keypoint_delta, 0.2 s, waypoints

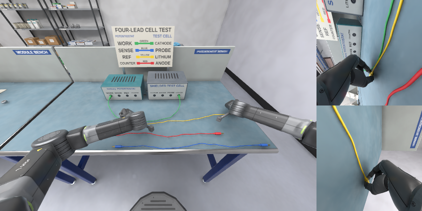R 502 509 477, 70 71 7, -11 1 99, 1, tips 15 34 124, 16 57 125, 7 44 67, -10 40 60, -21 40 54. L -215 509 397, -71 70 1, 0 1 -100, 0, tips 14 -38 125, 15 -59 126, 6 -44 66, -10 -41 58, -21 -40 53. Base. Head 0 40. Camera 522, 0 68 73, 100 0 0

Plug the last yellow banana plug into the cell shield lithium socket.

R500500500500501505501501496t501508498i501492497m500500499r500501498l500500499 L500501500499501499499501499t504476490i505524490m500500497r500499498l500499498 B500500500
